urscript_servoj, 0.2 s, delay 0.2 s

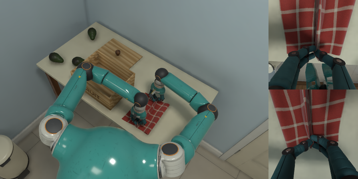R joints 86 52 -61 96 80 -93 -5, 515 -147 36, -1 0 -100, 41 91 0, 0, tips 0 -10 143, 12 0 146, -12 3 144. L joints 109 25 -84 109 -94 80 -7, 337 -71 37, 0 0 -100, -41 -91 0, 0, tips 0 12 144, 12 0 145, -12 -1 145. Torso joints 423. Base. Camera -208 -106 1135, 57 7 -82, 21 -98 6
servoj([1.5048, 0.9067, -1.0571, 1.6786, 1.3931, -1.6145, -0.0810]) # right
rq_move(255) # right
set_thumb([0.000, -0.010, 0.143]) # right
set_index([0.012, 0.000, 0.146]) # right
set_middle([-0.012, 0.003, 0.144]) # right
servoj([1.9108, 0.4411, -1.4726, 1.9046, -1.6373, 1.3987, -0.1203]) # left
rq_move(255) # left
set_thumb([0.000, 0.012, 0.144]) # left
set_index([0.012, 0.000, 0.145]) # left
set_middle([-0.012, -0.001, 0.145]) # left
set_torso([0.423])
set_base([0.000, 0.000, 0.0000])

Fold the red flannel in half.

servoj([1.5123, 0.8544, -1.0704, 1.6281, 1.3692, -1.6037, -0.0818]) # right
set_thumb([0.000, 0.005, 0.136]) # right
set_index([0.012, -0.014, 0.138]) # right
set_middle([-0.012, -0.005, 0.139]) # right
servoj([1.8863, 0.4869, -1.4900, 1.9309, -1.6584, 1.3844, -0.1431]) # left
set_thumb([0.000, -0.005, 0.136]) # left
set_index([0.012, 0.014, 0.138]) # left
set_middle([-0.012, 0.012, 0.138]) # left
